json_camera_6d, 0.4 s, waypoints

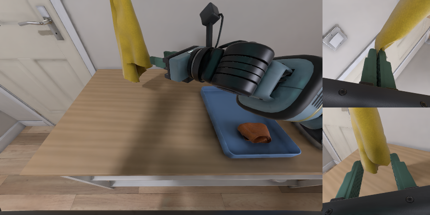R -1 -148 320, -65 -41 64, 75 -50 44, 44. L -112 -338 242, -52 -16 84, -44 89 -11, 2. Base. Head 0 49. Camera 1145, 0 -66 -75
{"right": {"position": [-0.001, -0.148, 0.320], "rotation": [-0.140, -0.762, -0.632, 0.746, -0.501, 0.438], "gripper": 0.044}, "left": {"position": [-0.112, -0.338, 0.242], "rotation": [0.729, 0.428, 0.535, -0.443, 0.890, -0.109], "gripper": 0.002}, "base": [0.000, 0.000, 0.000], "head": [0.000, 0.849]}

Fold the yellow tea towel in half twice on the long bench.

{"right": {"position": [-0.001, -0.148, 0.320], "rotation": [-0.140, -0.762, -0.632, 0.746, -0.501, 0.438], "gripper": 0.044}, "left": {"position": [-0.112, -0.338, 0.242], "rotation": [0.728, 0.429, 0.535, -0.443, 0.890, -0.109], "gripper": 0.001}, "base": [0.000, 0.000, 0.000], "head": [-0.001, 0.848]}
